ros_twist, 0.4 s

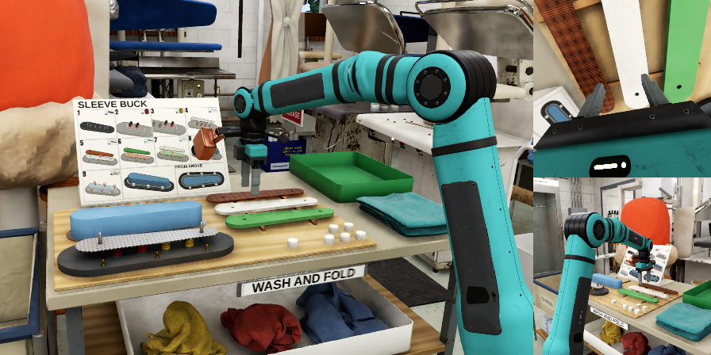R 784 -153 72, 0 1 -100, -86 51 1, 64. Base. Camera -37 863 490, 58 -76 -29, -79 -61 4

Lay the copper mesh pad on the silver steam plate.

twist: {linear: {x: 0.016, y: -0.208, z: -0.027}, angular: {x: 0.00, y: 0.00, z: 0.00}}
gripper: {position: 0.064}
cmd_vel: {linear: {x: 0.000, y: 0.000}, angular: {z: 0.000}}
